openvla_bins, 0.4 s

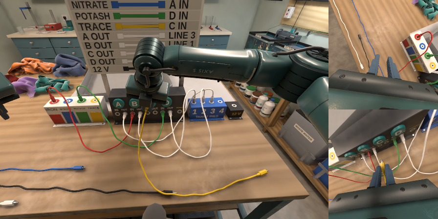R -57 -8 481, -13 48 87, 98 19 4, 12. L -409 21 349, -46 48 74, 54 -51 67, 22. Base. Camera 1299, 0 -78 -62

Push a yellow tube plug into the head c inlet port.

119 152 187 133 128 94 0 128 128 128 128 128 128 51 128 128 128
